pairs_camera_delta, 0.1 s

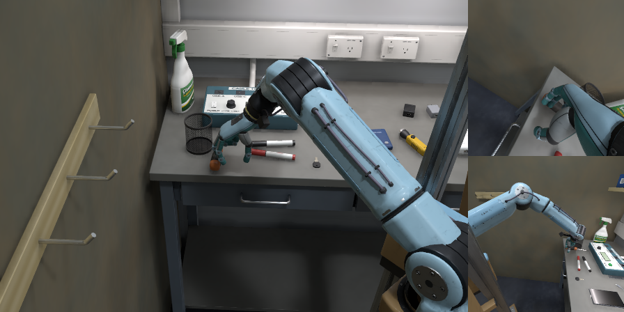R 2 7 1654, 6 82 57, -100 2 7, 49, tips 15 16 124, 24 78 125, 4 83 128, -10 40 66, -21 39 60. Camera 1064, 0 -79 -61

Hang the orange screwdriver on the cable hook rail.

position x=-2 y=-14 z=-9 rotation rx=-0.7 ry=-4.7 rz=+2.4 grip=-2 thumb thumb_x=+0 thumb_y=-1 thumb_z=+0 index index_x=+0 index_y=+0 index_z=+0 middle middle_x=+2 middle_y=-5 middle_z=-2 ring ring_x=+0 ring_y=-1 ring_z=+0
